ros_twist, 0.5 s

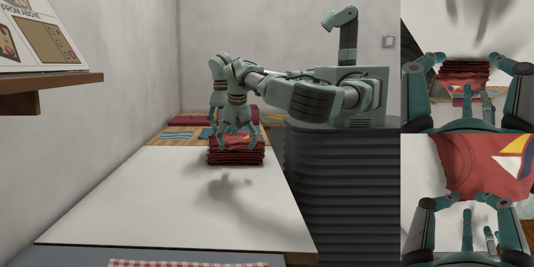R 482 53 132, 0 0 -100, -82 57 0, 34, tips 0 -25 147, 22 13 147, -21 12 146. L 437 187 120, 1 -37 -93, 86 48 -19, 89, tips 0 53 146, 46 -26 146, -46 -26 146. Base. Camera 494 1299 368, 5 -98 -20, -100 -5 -2

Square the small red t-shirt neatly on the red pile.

right_twist: {linear: {x: 0.002, y: 0.006, z: -0.008}, angular: {x: 0.00, y: 0.00, z: 0.00}}
right_gripper: {position: 0.034}
right_thumb: {thumb_x: 0.000, thumb_y: 0.000, thumb_z: 0.000}
right_index: {index_x: 0.000, index_y: 0.000, index_z: 0.000}
right_middle: {middle_x: 0.000, middle_y: 0.000, middle_z: 0.000}
left_twist: {linear: {x: -0.001, y: -0.002, z: -0.001}, angular: {x: 0.00, y: 0.00, z: 0.00}}
left_gripper: {position: 0.090}
left_thumb: {thumb_x: 0.000, thumb_y: 0.000, thumb_z: 0.000}
left_index: {index_x: 0.000, index_y: 0.000, index_z: 0.000}
left_middle: {middle_x: 0.000, middle_y: 0.000, middle_z: 0.000}
cmd_vel: {linear: {x: 0.000, y: 0.000}, angular: {z: 0.000}}
